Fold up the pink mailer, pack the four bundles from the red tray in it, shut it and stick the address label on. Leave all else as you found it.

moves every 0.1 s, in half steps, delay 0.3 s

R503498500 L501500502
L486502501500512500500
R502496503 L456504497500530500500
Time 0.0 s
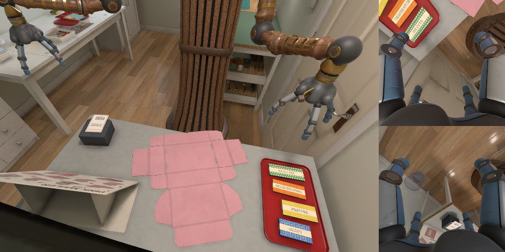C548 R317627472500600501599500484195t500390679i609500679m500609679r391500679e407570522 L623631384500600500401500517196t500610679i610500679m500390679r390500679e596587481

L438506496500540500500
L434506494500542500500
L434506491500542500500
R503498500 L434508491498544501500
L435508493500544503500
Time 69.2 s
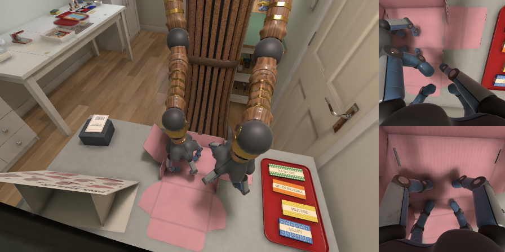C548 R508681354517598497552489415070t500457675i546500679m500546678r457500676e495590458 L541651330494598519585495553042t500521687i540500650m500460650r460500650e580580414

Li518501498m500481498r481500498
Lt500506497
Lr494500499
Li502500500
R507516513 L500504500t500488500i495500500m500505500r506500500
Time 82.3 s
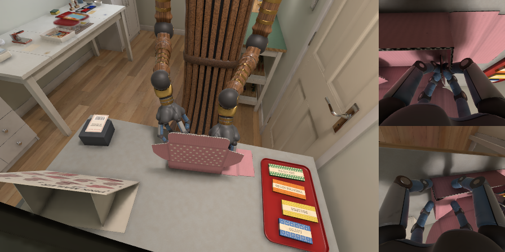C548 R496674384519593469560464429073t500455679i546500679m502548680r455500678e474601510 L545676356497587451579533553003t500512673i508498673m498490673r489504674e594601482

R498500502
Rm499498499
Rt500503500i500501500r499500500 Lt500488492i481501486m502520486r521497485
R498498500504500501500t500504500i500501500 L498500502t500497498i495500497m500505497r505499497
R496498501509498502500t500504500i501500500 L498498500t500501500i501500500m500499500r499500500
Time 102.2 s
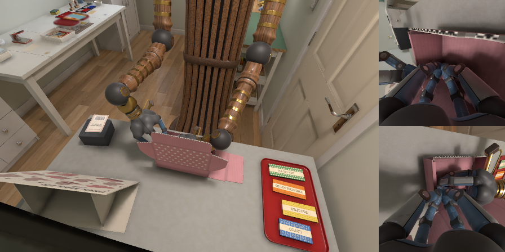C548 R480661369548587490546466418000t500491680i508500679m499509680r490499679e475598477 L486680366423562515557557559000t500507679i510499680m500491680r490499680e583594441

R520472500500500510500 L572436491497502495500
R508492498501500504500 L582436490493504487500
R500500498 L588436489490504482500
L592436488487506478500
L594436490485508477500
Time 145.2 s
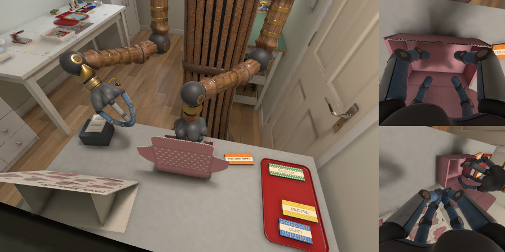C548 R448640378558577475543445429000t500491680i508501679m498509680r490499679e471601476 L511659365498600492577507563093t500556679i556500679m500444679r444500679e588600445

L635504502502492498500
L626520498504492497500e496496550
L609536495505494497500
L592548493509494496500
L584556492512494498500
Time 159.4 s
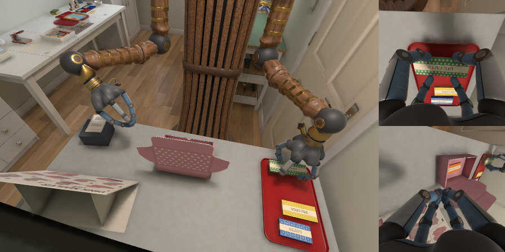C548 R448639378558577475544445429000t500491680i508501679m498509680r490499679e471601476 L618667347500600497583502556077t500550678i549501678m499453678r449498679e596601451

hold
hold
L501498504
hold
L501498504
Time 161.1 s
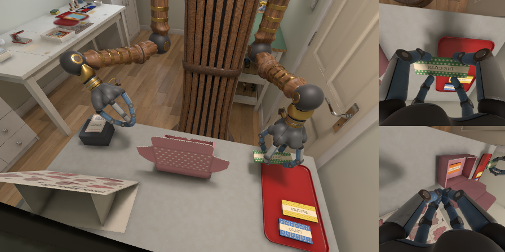C548 R448639378558577475544445429000t500491680i508501679m498509680r490499679e471601476 L590655353499599489579507561077t500550678i549501678m499454678r449498678e591600464

L380498523498498502500
L381498519500498502500
L385500516502498502500
L388506513504498501500
L390510513504500501500
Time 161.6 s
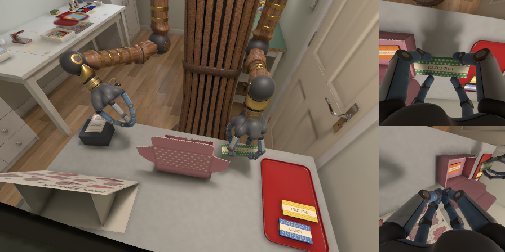C548 R448639378558577475544445429000t500491680i508501679m498509680r490499679e471601476 L557654360500599487577509563077t500550678i549501678m499453678r449498678e590600465

L391508515505500503500
L389504517505498503500
L389502517505498503500
L399502515505500503500
L439500509
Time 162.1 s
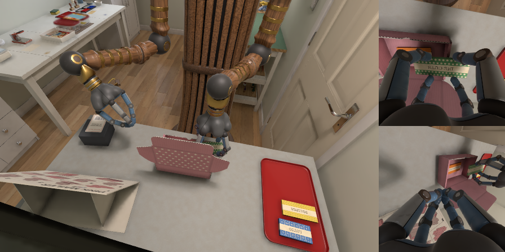C548 R448640378558578475544445429000t500491680i508501679m498509680r490499679e471601476 L526656363500600490576506565077t500550678i549501678m499453678r449498678e589601449

L480498504
L502498502
L506498501500500502500
L504504499
L496530491506500501500
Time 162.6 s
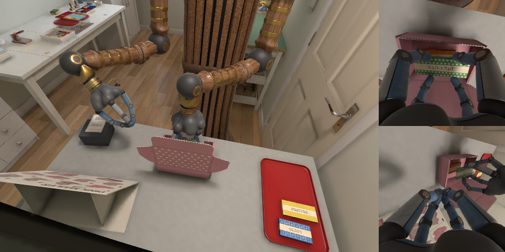C548 R448640378558577476544445429000t500491680i508501679m498509680r490499679e471601476 L508657366500600493575505566077t500550678i549501678m499453678r449498678e586600439

L492558483512500499500
L492572481510500500500
L496572489
L501558496502500502500
L504542497
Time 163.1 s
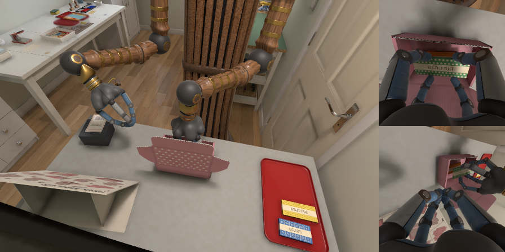C548 R448640378558577475543445429000t500491680i508501679m498509680r490499679e471601476 L507666364501600499575500566077t500550678i549501678m499453678r449498678e585598432

L502522500e504498489
hold
Li496499499m501503499r505499500
hold
Lt500499500
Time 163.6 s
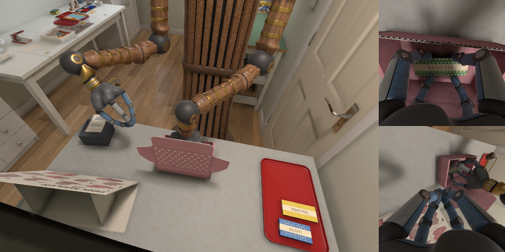C548 R448639378558577475544445429000t500491680i508501679m498509680r490499679e471601476 L506678362500600500575500566073t500547677i549501678m499454678r452501677e585598429

Lt500502500i499499499m501500499r501500499
L503500504t500507501i505499500m501493500r494500500
L505498503t500510501i509499501m501489501r490500501
L505490503498500500500t500510502m501489502r489500502
L504456509492504502500t500505501r494500501
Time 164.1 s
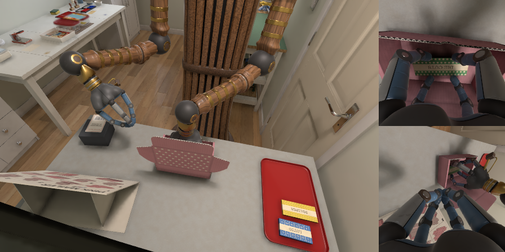C548 R448640378558577475543445429000t500491680i508501679m498509680r490499679e471601476 L506678362500600500575500566077t500549678i549501678m499453677r452500677e585598429

L508422517486508501500
L513408516484508501500
L527414513484508501500
L566444502490506500500
L607476494494502499500
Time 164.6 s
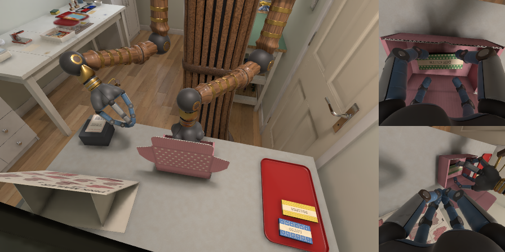C548 R448640378558577475543445429000t500491680i508501679m498509680r490499679e471601476 L507664364498600492578506562096t500558679i557500679m500442679r442500679e586600439

L630490487496500499500
L634492488496500499500
L635492490
L634492488495498497500
L632494476
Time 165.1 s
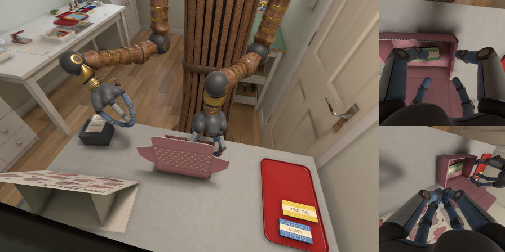C548 R448639378558577475543445429000t500491680i508501679m498509680r490499679e471601476 L534655362497599485580511559096t500558679i557500679m500442679r442500679e589601461

L627498461500500498500
L614504437502502498500
L599510418504504497500
L595510406504506497500
L592508403504506497500
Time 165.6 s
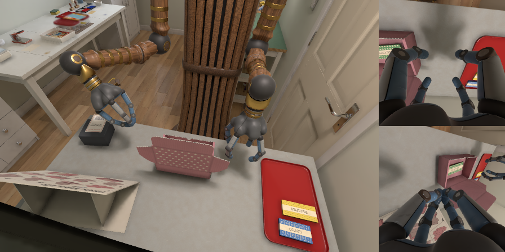C548 R448639378558577475543445429000t500491680i508501679m498509680r490499679e471601476 L568655353497599484580512559096t500558679i557500679m500442679r442500679e590600465

L588508404504504499500
L587510406504504499500
L589510408504504497500
L587512410504504497500
L580524424506504499500e538474406
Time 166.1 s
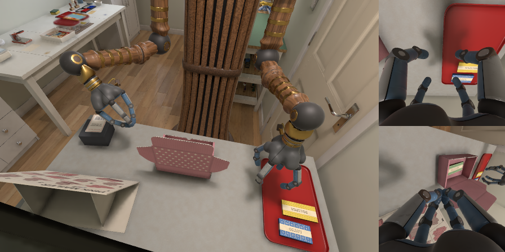C548 R448639378558578475544445429000t500491680i508501679m498509680r490499679e471601476 L593658327497599489583508555096t500558679i557500679m500442679r442500679e596600438

L572536442508502498500
L567546461509500496500
L558548475509500496500
L535530493505500497500
L510508500
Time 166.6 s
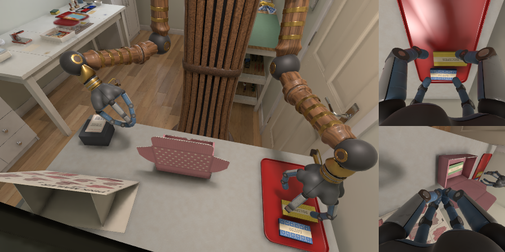C548 R448639378558578476544445429000t500491680i508501679m498509680r490499679e471601476 L614667308499600498585502553096t500558679i557500679m500442679r442500679e605593413

hold
hold
hold
hold
hold
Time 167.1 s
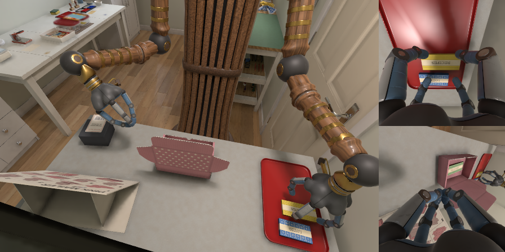C548 R448639378558578475544445429000t500491680i508501679m498509680r490499679e471601476 L619671307500600500585500553096t500558679i557500679m500442679r442500679e607591410

L498500500
hold
hold
hold
L498516500
L498536500
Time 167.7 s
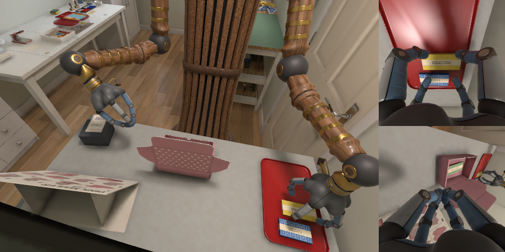C548 R448639378558578475544445429000t500491680i508501679m498509680r490499679e471601476 L619671306500600500585500553096t500558679i557500679m500442679r442500679e607591409

L498542500500498500500
L500538500
L500526502
L499516506
hold
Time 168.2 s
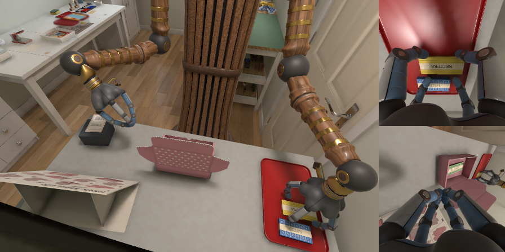C548 R448639378558578475544445429000t500491680i508501679m498509680r490499679e471601476 L618680306500600501584500554096t500558679i557500679m500442679r442500679e607590407

hold
Lm499500500
hold
Lt500497499i498500500m500503500r502500500
Lt500491500i492500500m500508500r508500500
Lt500488500i488500500m500512500r512500500
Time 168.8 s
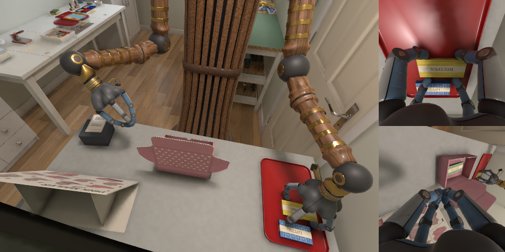C548 R448640378558577475544445429000t500491680i508501679m498509680r490499679e471601476 L618681306500600500584500554096t500558679i557500679m500442679r442500679e607590407

Lt500488500i488500500m500512500r512500500
Lt500499499i499500499m500502499r502500499
Lt500496498i496499498m500506498r506501498
Lt500494497i493498497m501509497r509501497
L501504504t500494498
L501492504r508502498
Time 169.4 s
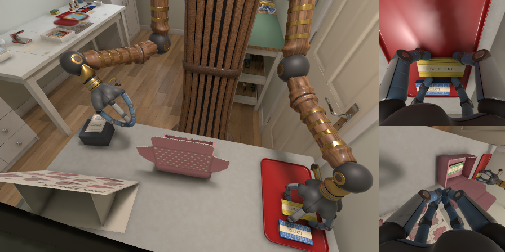C548 R448639378558577475544445429000t500491680i508501679m498509680r490499679e471601476 L618681306500600500584500554083t500551679i551501679m500448679r447499679e607590408

L499478506
L495458507498500500500
L492448512i497498500m501502500r509504498
L488440513496500501500
L486442511496500501500
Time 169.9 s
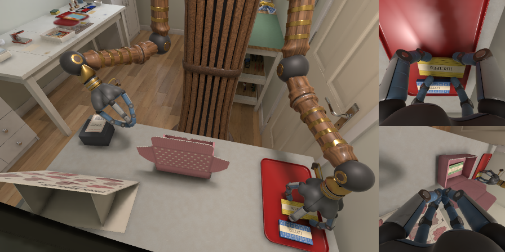C548 R448639378558578476544445429000t500491680i508501679m498509680r490499679e471601476 L618677307500600499584501554077t500549678i548501677m499452678r448498678e606591410

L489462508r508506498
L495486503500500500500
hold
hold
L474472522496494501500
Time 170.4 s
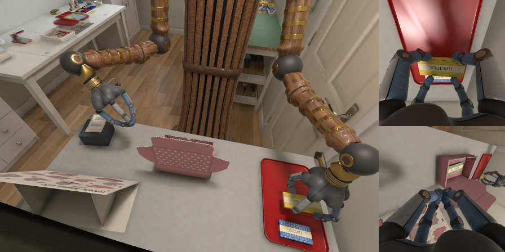C548 R448639378558577475544445429000t500491680i508501679m498509680r490499679e471601476 L615666309500600497584502554078t500549678i548500678m499452678r448498678e605593415

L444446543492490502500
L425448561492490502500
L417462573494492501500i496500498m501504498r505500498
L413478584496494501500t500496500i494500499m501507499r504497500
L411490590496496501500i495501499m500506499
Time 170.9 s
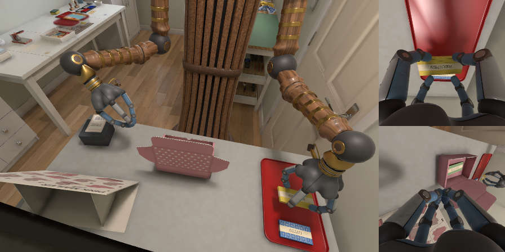C548 R448639378558578476544445429000t500491680i508501679m498509680r490499679e471601476 L605658316499600492581505558073t500545677i547500678m499453678r454503677e601597425

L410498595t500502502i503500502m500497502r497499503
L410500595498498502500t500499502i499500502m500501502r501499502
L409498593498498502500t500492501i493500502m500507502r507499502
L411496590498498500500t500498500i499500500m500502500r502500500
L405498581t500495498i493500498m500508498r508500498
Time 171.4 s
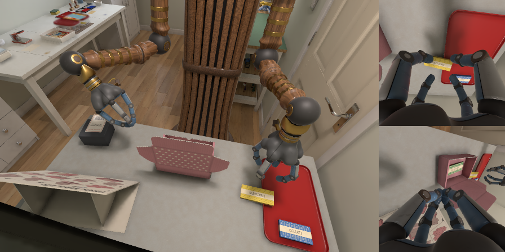C548 R448639378558577475544445429000t500491680i508501679m498509680r490499679e471601476 L581655339499599488579508561068t500544679i544500678m500456678r455500679e593601450

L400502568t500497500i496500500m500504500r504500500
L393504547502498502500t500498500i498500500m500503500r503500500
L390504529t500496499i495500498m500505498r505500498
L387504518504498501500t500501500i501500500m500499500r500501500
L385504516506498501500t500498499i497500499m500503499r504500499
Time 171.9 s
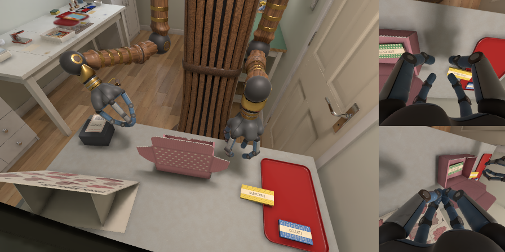C548 R448639378558577475544445429000t500491680i508501679m498509680r490499679e471601476 L553654359499599487577509563052t500536678i536500678m500465679r463500679e590600464

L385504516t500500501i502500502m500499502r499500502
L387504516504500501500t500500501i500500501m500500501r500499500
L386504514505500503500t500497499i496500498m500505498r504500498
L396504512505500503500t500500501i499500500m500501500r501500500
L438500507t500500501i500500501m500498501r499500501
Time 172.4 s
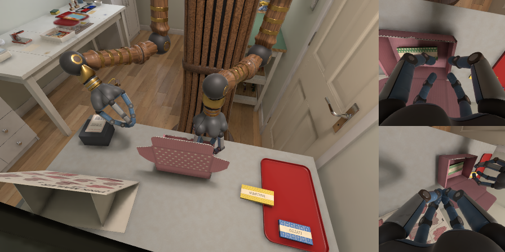C548 R448640378558578475544445429000t500491680i508501679m498509680r490499679e471601476 L522656363501600491576506564050t500535678i536500678m500466679r465500679e588601448

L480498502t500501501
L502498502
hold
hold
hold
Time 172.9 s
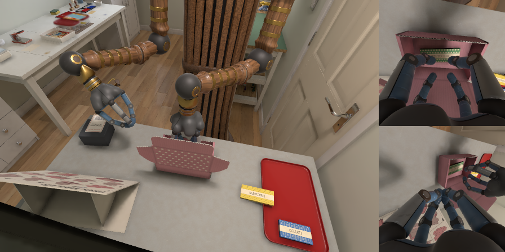C548 R448640378558577475544445429000t500491680i508501679m498509680r490499679e471601476 L507657365500600493576505565050t500535679i535500679m500465679r466500679e585599437

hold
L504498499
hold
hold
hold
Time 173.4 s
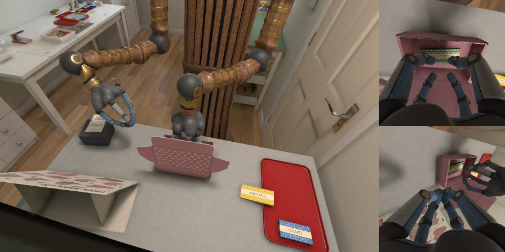C548 R448640378558577475543445429000t500491680i508501679m498509680r490499679e471601476 L507657364499600493576505565050t500534679i535500679m500465679r466500679e585599438

L556498496500502500500t500506500i505500500m500495500r494500500
L610496489498504500500t500511500i511500500m500489500r489500500
L630496487498506500500t500515500i516500500m500485500r484500500
L628496487498506498500t500517500i518500500m500482500r482500500
L628496487498504498500t500514500i515500500m500485500r485500500
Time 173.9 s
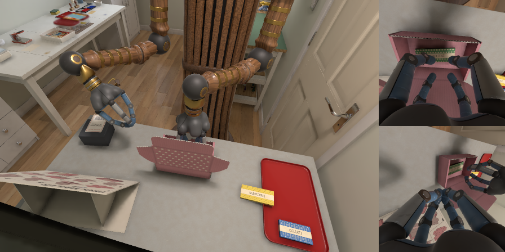C548 R448640378558577476543445429000t500491680i508501679m498509680r490499679e471601476 L519656363499600492577506563060t500540679i539500679m500461679r461500679e588601446

L628496485498504498500t500508500i509500500e499498555
L626498478497506496500
L620500467499506494500
L603502446502508491500
L586504425506510489500
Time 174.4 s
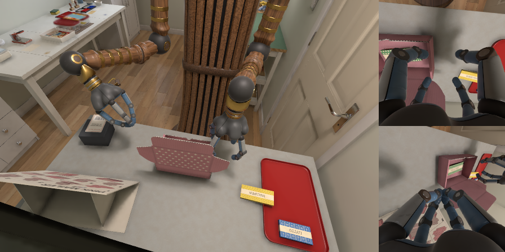C548 R448639378558577475543445429000t500491680i508501679m498509680r490499679e471601476 L553655359498600491581507559098t500559679i558500679m500441679r442500679e590601462

L570508407507510486500
L557514404507510484500
L542526409505508487500
L526536419502506489500
L512544430498504490500
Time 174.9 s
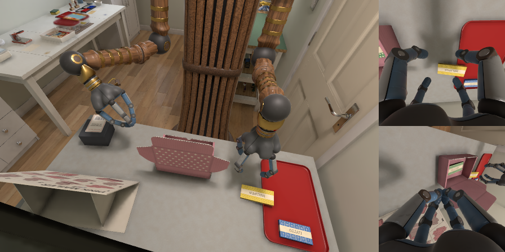C548 R448640378558578475544445429000t500491680i508501679m498509680r490499679e471601476 L575658338507600496586496551098t500559679i559500679m500441679r441500679e593600442

L505544444496504491500
L502528469
L498508492
L498500502
hold
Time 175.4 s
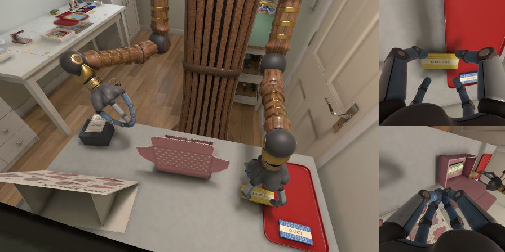C548 R448640378558578476544445429000t500491680i508501679m498509680r490499679e471601476 L580668320516599497587488547098t500559679i559500679m500441679r441500679e595597424

L500498502498500500500
hold
L502510500500500502500
L506530499501500504500
L510540498501502504500
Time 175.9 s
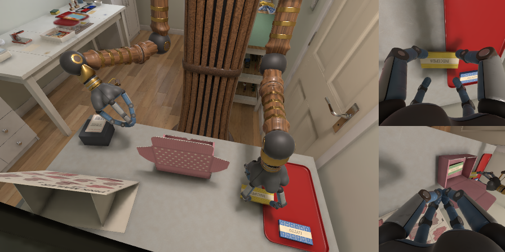C548 R448639378558577475544445429000t500491680i508501679m498509680r490499679e471601476 L579668320515599496587489547098t500559679i559500679m500441679r441500679e595597424

L512542499501502504500
L510536500
L505530503498500502500
L501518504
hold
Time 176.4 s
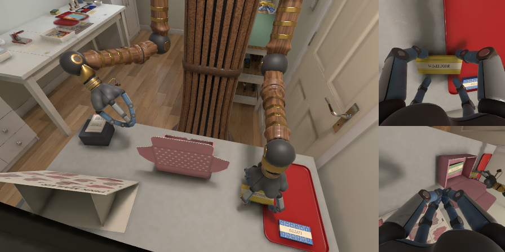C548 R448639378558578475544445429000t500491680i508501679m498509680r490499679e471601476 L581679319512599497588491547098t500559679i559500679m500441679r441500679e595597423

L500502502
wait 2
Lt500494500i495500500m500505500r505500500
Lt500488500i489500500m500511500r511500500
Lt500487500i488500500m500512500r512500500
Lt500491500i488500500m500512500r507500500
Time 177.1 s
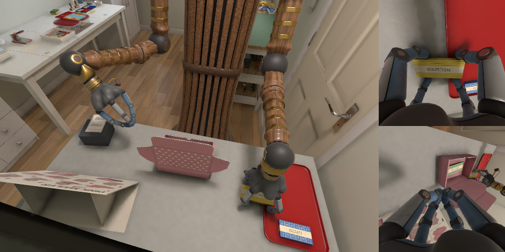C548 R448640378558577475544445429000t500491680i508501679m498509680r490499679e471601476 L581681320511599496588492547097t500558679i559500679m500442679r441500679e595597423

Lt500498499i498499499m500503499r503502499
Lt500495497i494498497m501507497r508503497
Lt500491496i490498496m501512496r514503496
Lt500491497r513503496
Lm501511497
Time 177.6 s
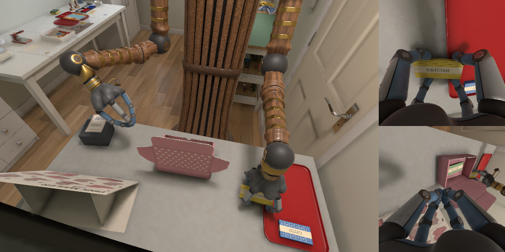C548 R448639378558577475544445429000t500491680i508501679m498509680r490499679e471601476 L581681320511599496588492547082t500550680i551501679m499448679r447498679e595597423

Li490497498
Lm502510497r512504497
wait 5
L501498504i491496498m503510498r512505497
hold
hold
Lm504510497r511506497
L500498502
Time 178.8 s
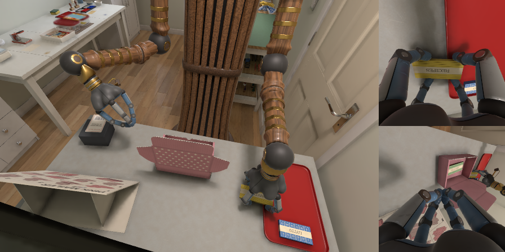C548 R448639378558577475544445429000t500491680i508501679m498509680r490499679e471601476 L581681320512599496588491547080t500549679i550501678m498450678r448498678e595597423

L500486502
L501472504
L500458508501498504500
L499450513504496509500
L499442515505496513500i490495497m505510497r511507497
L499444515505496513500
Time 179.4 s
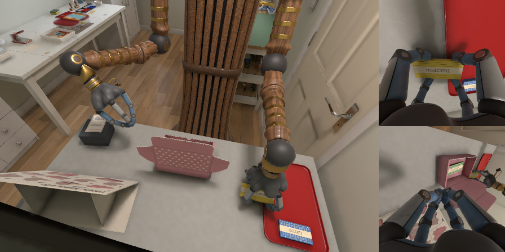C548 R448640378558577476544445429000t500491680i508501679m498509680r490499679e471601476 L581676321511599496588492547080t500549679i550501678m499450678r448499678e595597425

L500464510504496509500
L499488504
hold
hold
L493478536496496503500
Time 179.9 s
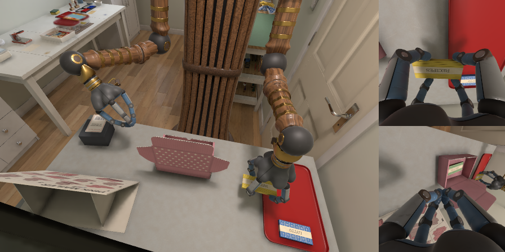C548 R448639378558577475544445429000t500491680i508501679m498509680r490499679e471601476 L580665323502600499587499550080t500549679i550501678m499450678r448499678e596598427

L484458571491492504500
L476456589489490504500
L466464593491490504500
L450478594492490502500
L436490593492488502500
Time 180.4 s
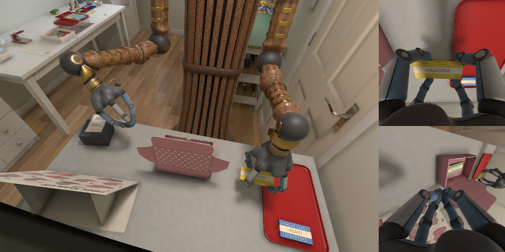C548 R448639378558577476544445429000t500491680i508501679m498509680r490499679e471601476 L577659335499600494584504554080t500549679i550501678m499450678r448499678e594600441

L421496582494490501500m506509498r512508497
L412496566496492501500
L403498543500494500500
L399502525504496501500
L397504516504496501500
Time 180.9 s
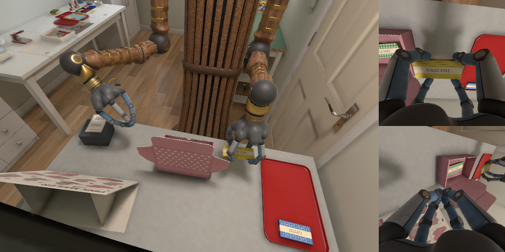C548 R448639378558577475543445429000t500491680i508501679m498509680r490499679e471601476 L558655357499599487578509561080t500549679i550501678m499450678r448499679e590600464

L396506512504498501500
L399506513504498501500i491494497m507510497
L399504515504498501500
L397502516504498501500
L403502514505498503500
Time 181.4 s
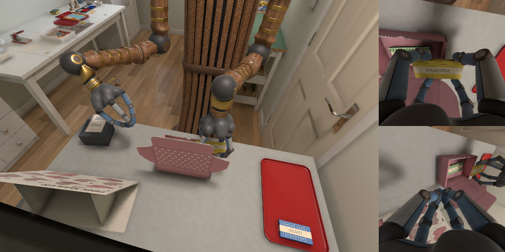C548 R448640378558578476544445429000t500491680i508501679m498509680r490499679e471601476 L529657362500600490576506565080t500549679i550501678m499450678r448499679e589601453

L441500510
L482498504
hold
L504498501500500502500
hold
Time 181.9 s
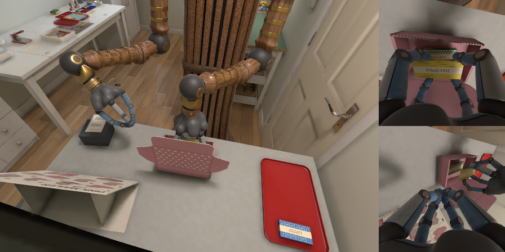C548 R448640378558577476544445429000t500491680i508501679m498509680r490499679e471601476 L510658365500600493575504566080t500549679i551501678m499450678r448499679e586600439

L500504500
L496528491506500501500
L492556483512500499500
L495570485510500500500e497492456
L501568494
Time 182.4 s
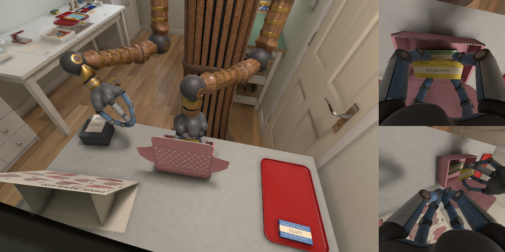C548 R448639378558577475544445429000t500491680i508501679m498509680r490499679e471601476 L509660364500600495575503566080t500549679i551501678m499450678r448499679e586599437

L502556500502500502500
L499540504
L500520502
hold
hold
